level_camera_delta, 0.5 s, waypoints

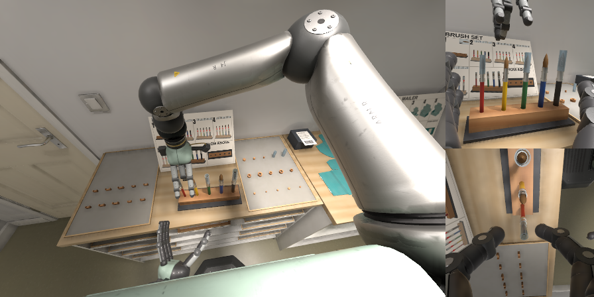R -134 459 304, 0 100 0, 14 0 -99, 33, tips 0 -26 145, 23 102 129, 0 25 147, -23 100 132. L -123 538 122, 19 -31 93, 98 0 -20, 126, tips 0 76 145, 23 -74 147, 0 -74 147, -23 -74 147. Base. Head -8 48. Camera 702, 0 74 67, 100 0 0

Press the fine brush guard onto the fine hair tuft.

R680496582501500500500t500500500i500500500m500500500r500504497 L502500500500500500500t500500500i500499500m500500500r500500500 B500500500
